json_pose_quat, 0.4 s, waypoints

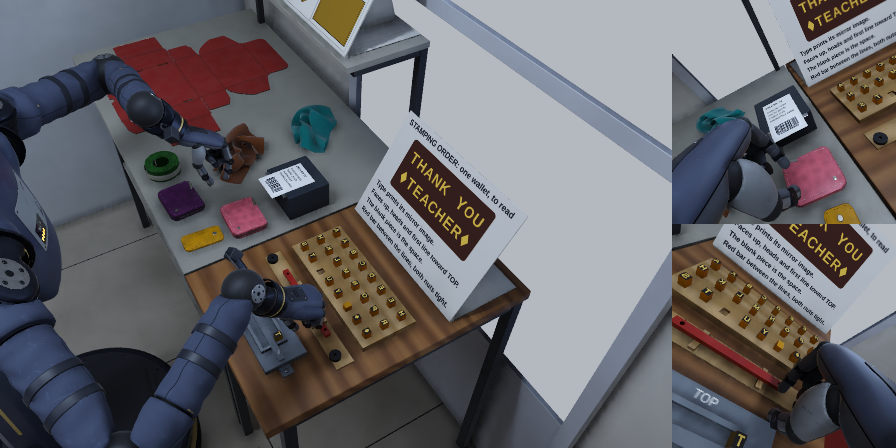R 540 -294 67, 3 1 -100, 99 11 3, 9, tips 15 29 124, 15 64 126, 6 43 68, -10 41 61, -21 40 55. L 482 92 143, 3 -24 -97, -99 -13 0, 11, tips 15 -28 124, 15 -65 125, 6 -44 74, -10 -40 66, -22 -39 59. Camera 346 -934 1061, 26 63 -73, 92 -38 0
{"right": {"position": [0.540, -0.294, 0.067], "rotation": [0.005, 0.667, 0.745, 0.014], "gripper": 0.009, "thumb": [0.015, 0.029, 0.124], "index": [0.015, 0.064, 0.126], "middle": [0.006, 0.043, 0.068], "ring": [-0.010, 0.041, 0.061], "little": [-0.021, 0.040, 0.055]}, "left": {"position": [0.482, 0.092, 0.143], "rotation": [0.079, 0.746, -0.655, 0.091], "gripper": 0.011, "thumb": [0.015, -0.028, 0.124], "index": [0.015, -0.065, 0.125], "middle": [0.006, -0.044, 0.074], "ring": [-0.010, -0.040, 0.066], "little": [-0.022, -0.039, 0.059]}}

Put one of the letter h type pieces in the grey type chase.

{"right": {"position": [0.641, -0.313, 0.067], "rotation": [0.008, 0.662, 0.749, 0.014], "thumb": [0.015, 0.030, 0.124], "index": [0.015, 0.064, 0.125], "middle": [0.006, 0.043, 0.073], "ring": [-0.010, 0.040, 0.065], "little": [-0.020, 0.039, 0.058]}, "left": {"position": [0.483, 0.092, 0.143], "little": [-0.021, -0.039, 0.060]}}
